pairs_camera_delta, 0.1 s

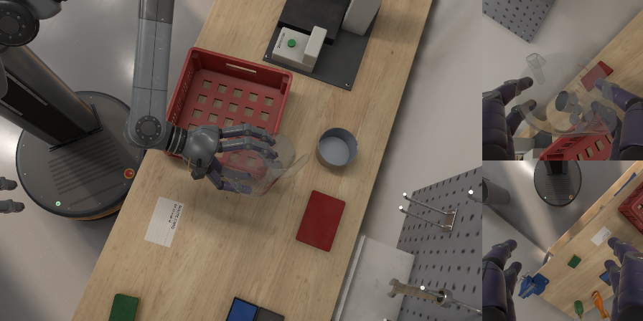R -494 98 746, 0 22 97, 91 -40 9, 151, tips 22 -87 176, 22 87 176, -22 87 176, -22 -87 176. L 37 11 953, 91 28 31, -42 65 63, 105, tips 22 64 176, 22 -60 176, -22 -58 176, -22 63 176. Camera 1183, 0 -22 -97

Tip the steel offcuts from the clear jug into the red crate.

R: position x=-1 y=+0 z=+0 rotation rx=-0.1 ry=+0.1 rz=+0.0 | L: position x=-11 y=-52 z=+19 rotation rx=+12.5 ry=+1.8 rz=-5.5 grip=-15 thumb thumb_x=+0 thumb_y=-21 thumb_z=+0 index index_x=+0 index_y=+43 index_z=-6 middle middle_x=+0 middle_y=+40 middle_z=-6 ring ring_x=+0 ring_y=-44 ring_z=-5
